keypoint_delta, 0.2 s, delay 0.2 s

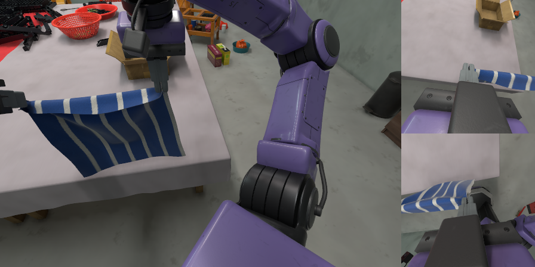R -78 212 329, -5 99 13, 99 2 17, 3. L -336 213 278, -13 60 79, 99 0 17, 2. Camera 510, 0 74 68, 100 0 0

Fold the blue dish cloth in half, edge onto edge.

R500500500495500499504500501 L500500500496500499504500501
